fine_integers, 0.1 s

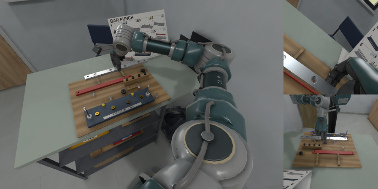R 556 -377 943, 1 0 -100, 93 -36 1, 20, tips 15 29 124, 23 65 125, 6 64 126, -10 43 56, -22 41 51. Base. Camera 105 -63 1348, 43 -48 -76, -75 -67 0
55571,-37701,94270,25793,17756,167,1993,1484,2944,12402,2270,6457,12492,624,6416,12569,-967,4324,5568,-2179,4142,5099,0,0,0

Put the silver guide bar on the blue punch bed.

51533,-34168,94885,25812,17906,137,515,1719,5938,11141,2155,5069,12029,536,4667,11758,-978,4348,5551,-2117,4082,5146,5,-2,0
